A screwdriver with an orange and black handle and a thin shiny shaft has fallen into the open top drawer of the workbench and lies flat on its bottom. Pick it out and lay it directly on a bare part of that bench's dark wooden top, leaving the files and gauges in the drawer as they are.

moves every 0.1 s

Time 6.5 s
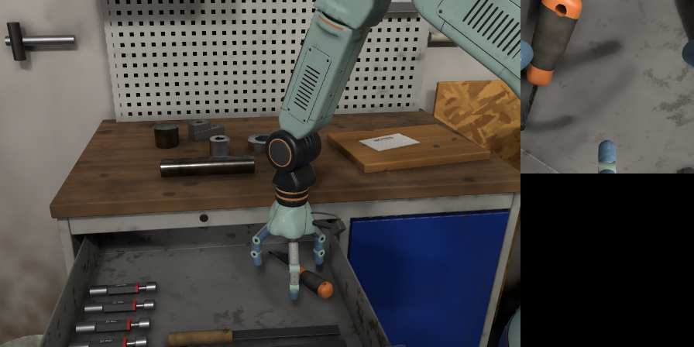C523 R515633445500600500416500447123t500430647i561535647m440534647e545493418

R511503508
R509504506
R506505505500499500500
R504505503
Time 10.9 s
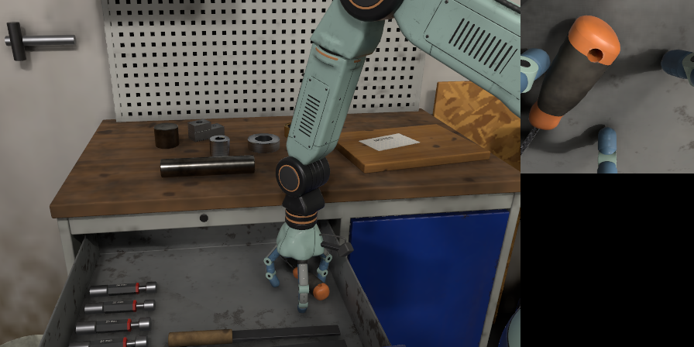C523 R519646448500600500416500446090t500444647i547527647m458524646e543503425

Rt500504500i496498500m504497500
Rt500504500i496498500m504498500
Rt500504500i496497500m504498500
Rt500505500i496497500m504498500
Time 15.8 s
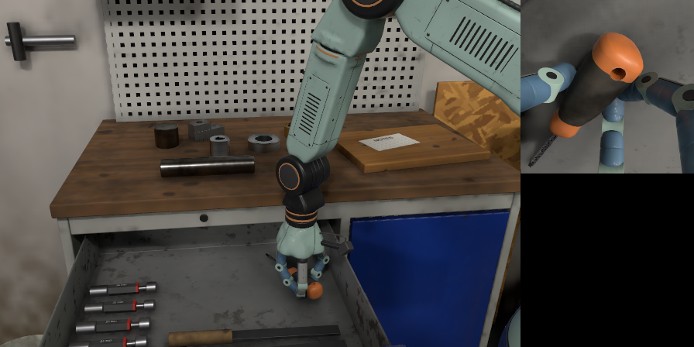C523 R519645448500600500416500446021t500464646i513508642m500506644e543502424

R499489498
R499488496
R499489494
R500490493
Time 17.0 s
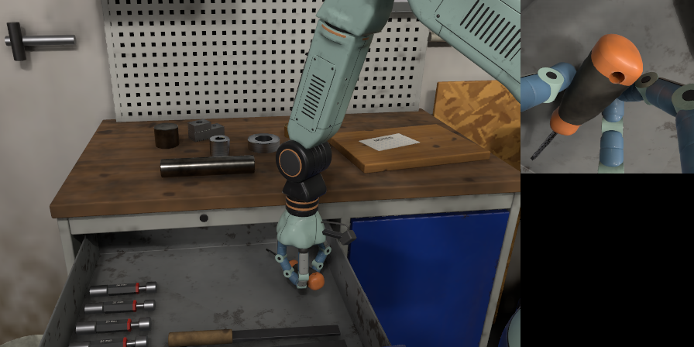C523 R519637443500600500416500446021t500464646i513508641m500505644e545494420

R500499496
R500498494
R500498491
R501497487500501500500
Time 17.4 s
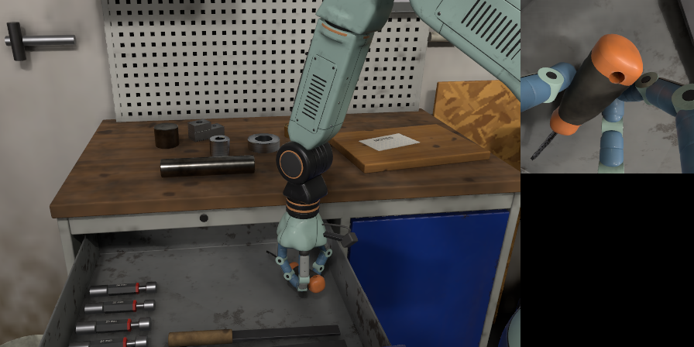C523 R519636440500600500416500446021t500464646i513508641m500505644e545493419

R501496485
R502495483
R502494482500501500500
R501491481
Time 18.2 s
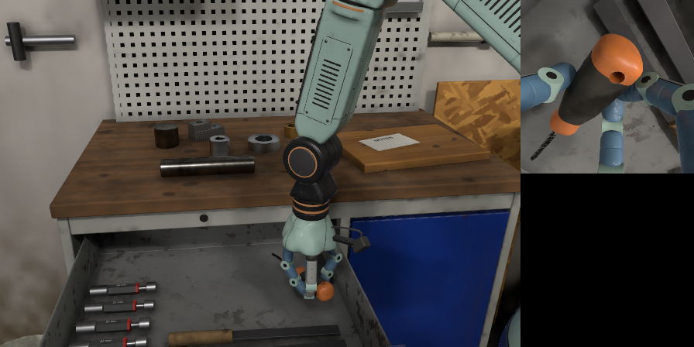C523 R521628424500600500414500449021t500464646i512508641m500505644e546484409

R502480486
R502478489499501500500
R501475490499502499500
R501473493
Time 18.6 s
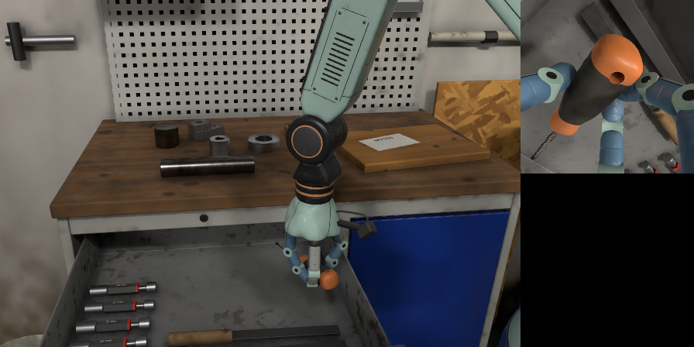C523 R522617419500600500413500451021t500464646i512508641m500505644e551476403

R501473495500501500500
R501471497500502500500
R501471500
R501471502500501500500
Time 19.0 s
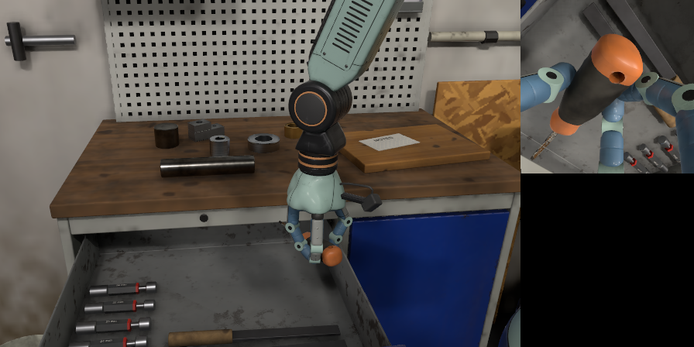C523 R522604418500600500412500453021t500464646i512508641m500505644e559468397

R501471503500501500500
R501472504500502500500
R501474505
R501478506500501499500
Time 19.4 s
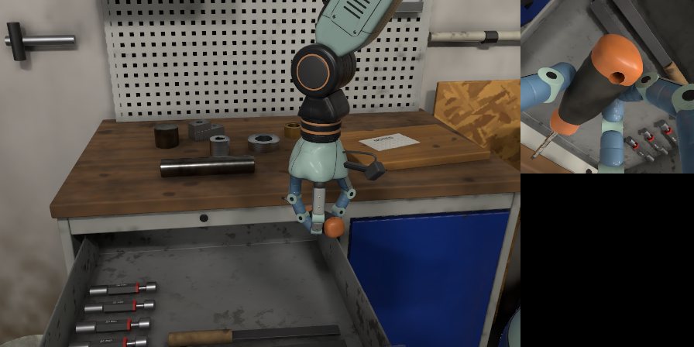C523 R523593420500600500411500455021t500464646i512508641m500505644e568462393

R501480507500501499500
R501482507500502500500
R501484507
R501487507
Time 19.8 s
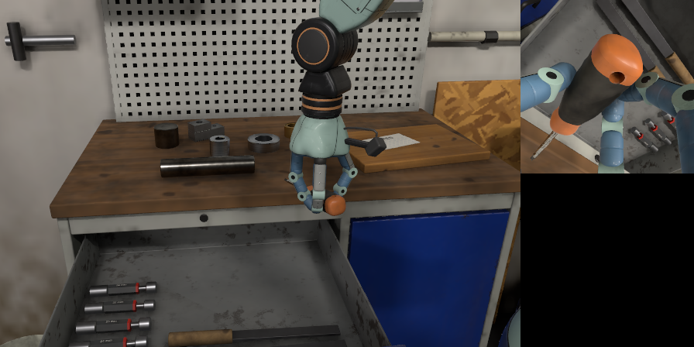C523 R523585423500600500410500457021t500464646i512508641m500505644e572459391

R501489507500501500500
R500492507
R500494505
R499496504
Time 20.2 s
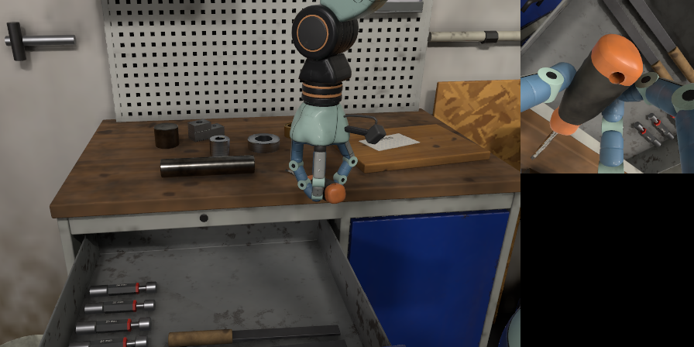C523 R523582426499600500410499457021t500464646i512508641m500505644e574458390

R500497503500501499500
hold
R500499501
R500499501
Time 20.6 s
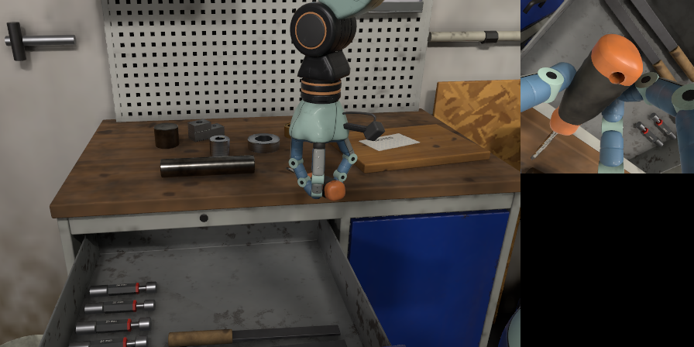C523 R523581427500600500409500458021t500464646i512508641m500505644e574458390

hold
hold
R500499502
R500499505
R500500511501501501500
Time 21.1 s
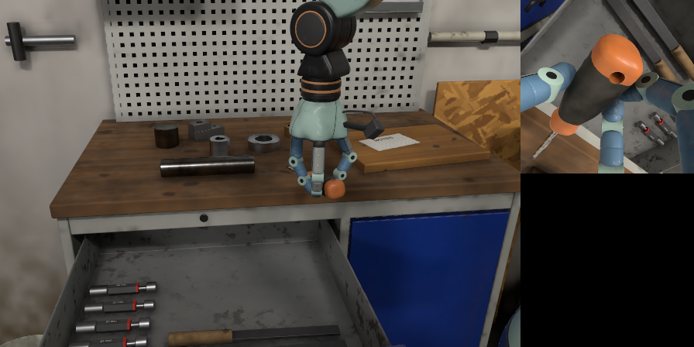C523 R523581428500600500409500458021t500464646i512508641m500505644e574459391

R501500516
R501500520501501500500
R502499524501502500500
R502499529501502500500
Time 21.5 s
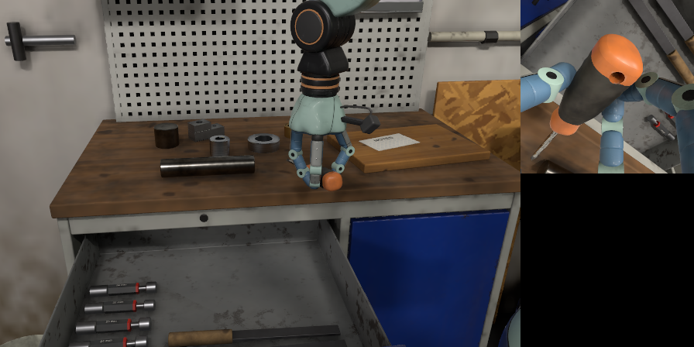C523 R524581436500600501408500460021t500464646i512508641m500505644e573460394

R503499533501502500500
R504499536501503500500
R504499538501503500500
R504500540502503501500
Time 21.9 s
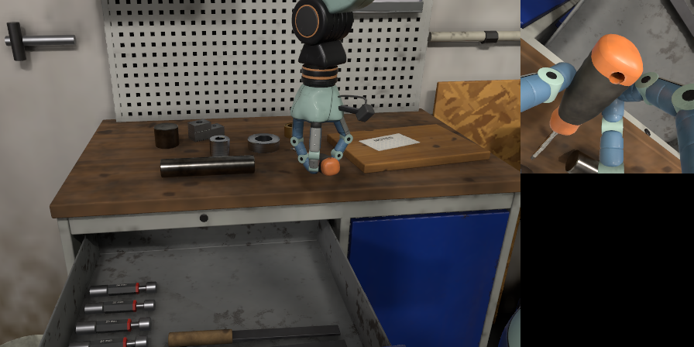C523 R525581452500600501407500464021t500464646i512508641m500505644e571463401

R504501541502503501500
R504502541502503500500
R503503541502504500500
R502504539502504500500
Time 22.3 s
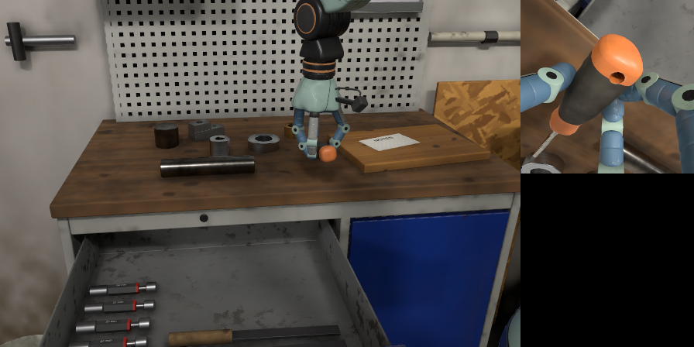C523 R526581470499600503405500469021t500464646i512508641m500505644e569469410

R502505536502504500500
R502507533502503501500
R502508529502503501500
R503508526502504500500
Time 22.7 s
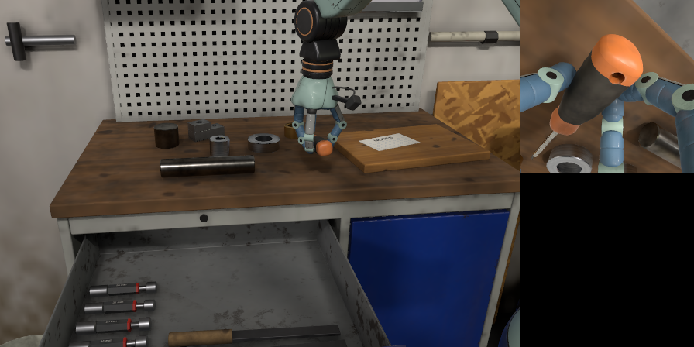C523 R527584485498600505404500473021t500464646i512508641m500505644e567476419

R502508523502504500500
R501509518502503500500
R500510514502503500500
R500509511
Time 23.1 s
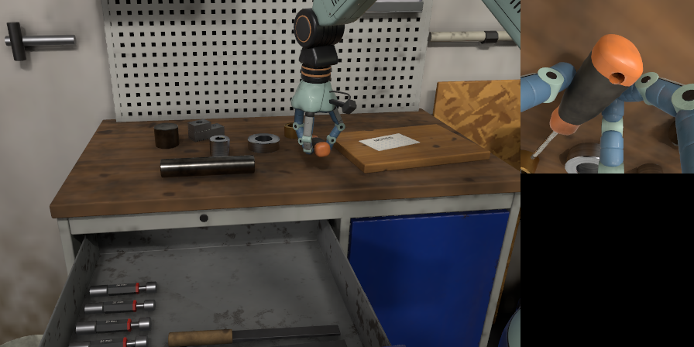C523 R528588493499600507402500478021t500464646i512508641m500505644e566481425

R501510508501502501500
R500509505501502501500
R500508503501502500500
R500507502501502500500
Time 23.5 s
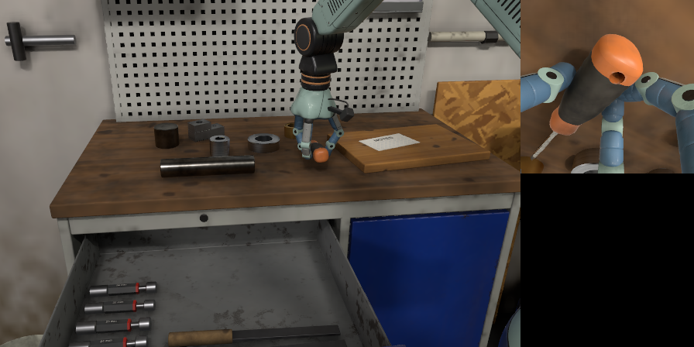C523 R528592496499600508402500481021t500464646i512508641m500505644e565484427

R500506501
R500504500
hold
hold
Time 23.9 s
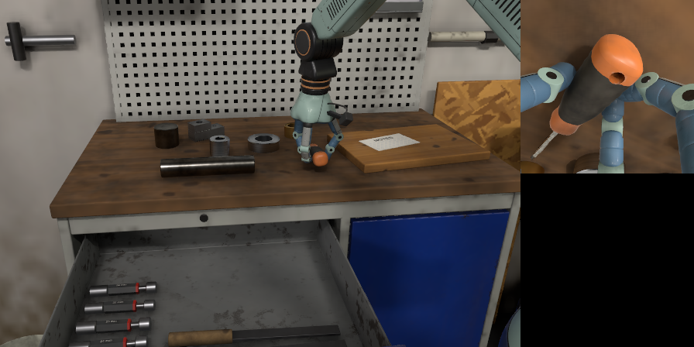C523 R528594496498600508402500482021t500464646i512508641m500505644e565484428

R500500500
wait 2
R500500500
R500502500
R500505500
R500506500500501500500
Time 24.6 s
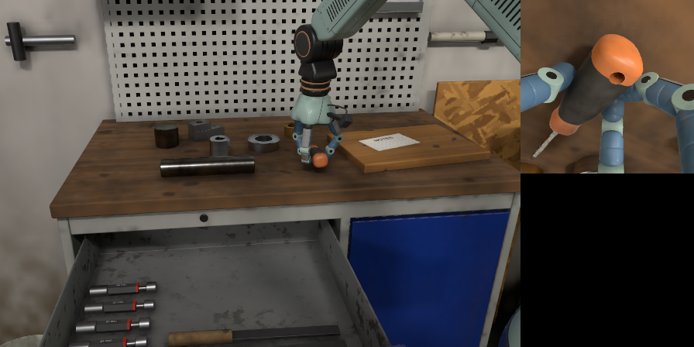C523 R528595496498600508402500482021t500464646i512508641m500505644e564485428

R500506500
R500504500
R500503500
R500502500
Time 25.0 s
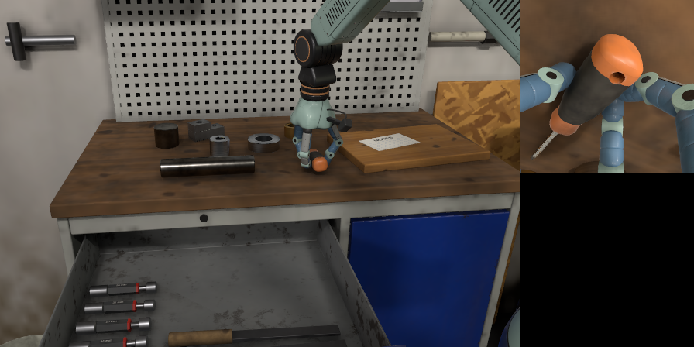C523 R528597497498600508401500483021t500464646i512508641m500505644e564486429

R500502500
R500502500
hold
R500501500
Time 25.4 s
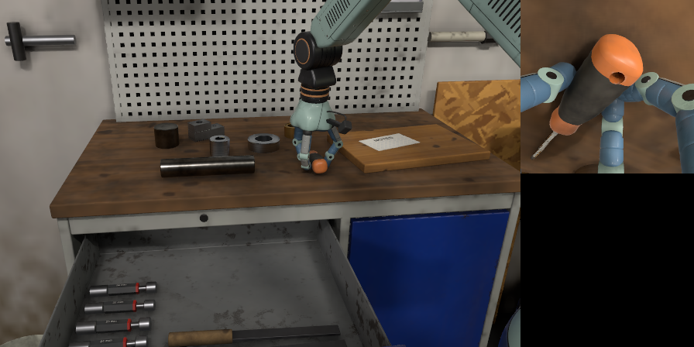C523 R528598497498600508401500483021t500464646i512508641m500505644e564486429

R500502499
R500502499
R500502500
R500500500
hold
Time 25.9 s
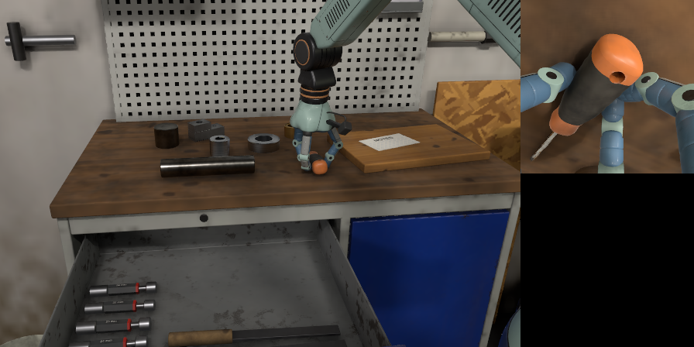C523 R528599496499600508401500483021t500464646i512508641m500505644e564487429

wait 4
Rt501510497i497498498m502491496
Rt500499500i499500500m501500500
Rt500498500i502501500m498501500
Rt500496500i504502500m496501500
Rt500490500i512506502m483507501
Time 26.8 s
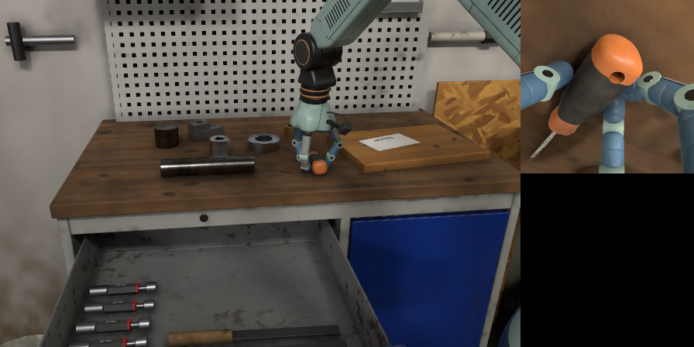C523 R528599496499600508401500483026t500461646i514509642m499507644e564486429

Rt500476500i525513504m462518501
Rt500474499i524513504m460518501
Rt500480498i518510502m473512501
Rt500501500i515509502m489505501
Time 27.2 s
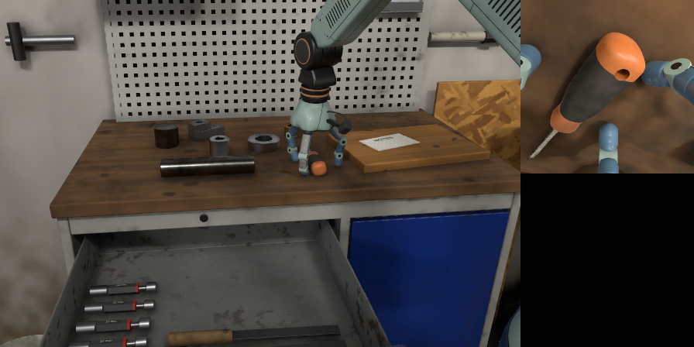C523 R528598496498600508401500483086t500434646i535520645m460524646e564486429

Rt500511501i514508502m497501501
Rt500514501i513507501
Rt500510500i512507501
R500503499t500506500i511506501
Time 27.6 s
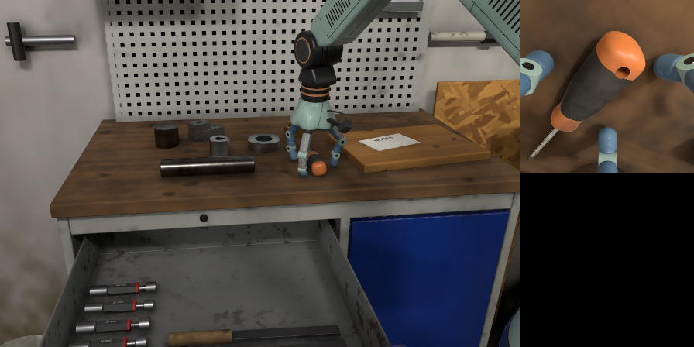C523 R528598497498600508401499483085t500447646i543525646m457525647e564486429

R500502499
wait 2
R500502499i505503501
Ri504503501
R500502500i503502501
R500502500i502501500
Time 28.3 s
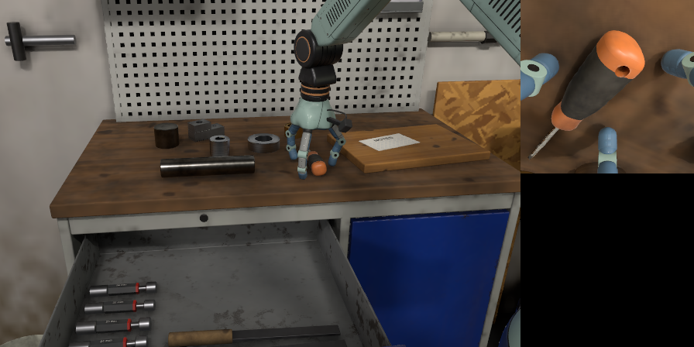C523 R528598497498600508401499483087t500450646i548527647m457525647e564486429

Ri501501500
R500501499i499500500
hold
Ri498499500
R500500500i498499500
Ri497499500
Ri497498500
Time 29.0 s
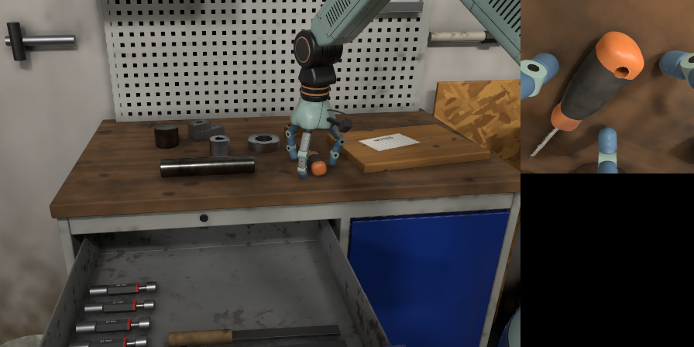C523 R528598496498600508401500483086t500450646i546527647m457525647e564486429

hold
Ri498499500
R500499500i498499500
R500496500
R501491500i500499500
R501485500
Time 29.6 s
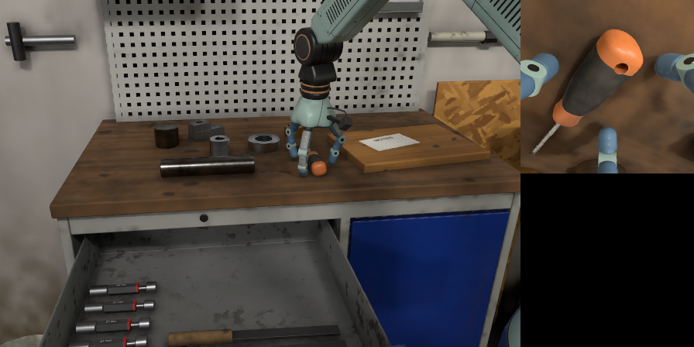C523 R528596496498600508401500483083t500450646i543525647m457525647e564485428

R501480498
R501476497i500501500
R500473496
R498470495
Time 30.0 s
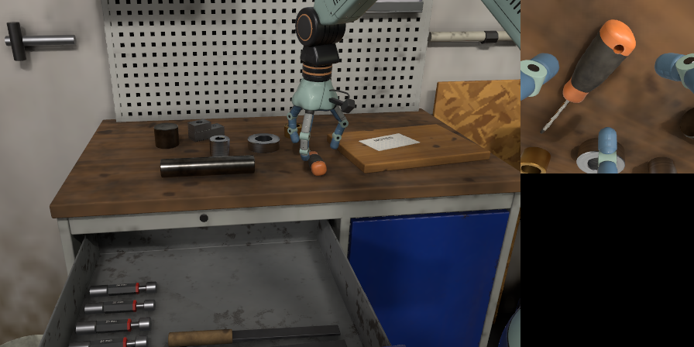C523 R528586495498600509401500483083t500450646i543525647m457525647e567480424

R498470493
R499472491
R500474490
R500477489
